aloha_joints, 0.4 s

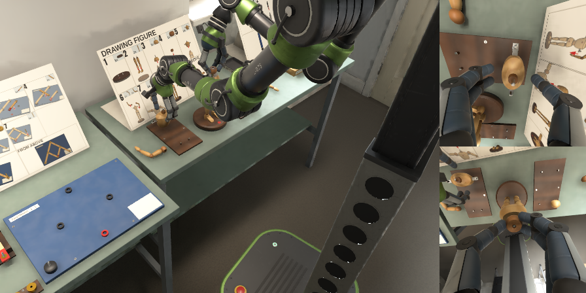R joints -4 11 102 37 -99 115, 533 -127 234, -1 -3 -100, -18 -98 3, 19, tips 0 -18 144, 12 17 146, -12 18 146. L joints -22 26 53 -11 -40 -163, 639 11 72, 0 0 -100, 98 -19 0, 60, tips 0 39 145, 12 -38 147, -12 -38 147. Torso joints 740. Base. Camera -132 820 990, 39 -60 -70, -81 -59 6
[-0.382, 0.453, 0.919, -0.194, -0.694, -2.843, 0.48, 0.000, 0.039, 0.145, 0.012, -0.038, 0.147, -0.012, -0.038, 0.147, -0.072, 0.193, 1.779, 0.653, -1.733, 2.014, 0.15, 0.000, -0.018, 0.144, 0.012, 0.017, 0.146, -0.012, 0.018, 0.146, 0.740, 0.000, 0.000, 0.000]

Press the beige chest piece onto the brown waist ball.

[-0.383, 0.478, 0.826, -0.213, -0.628, -2.822, 0.37, 0.000, 0.032, 0.145, 0.012, -0.030, 0.147, -0.012, -0.030, 0.147, -0.075, 0.179, 1.756, 0.641, -1.697, 1.986, 0.03, 0.000, -0.002, 0.139, 0.012, 0.004, 0.141, -0.012, 0.005, 0.141, 0.740, 0.000, 0.000, 0.000]
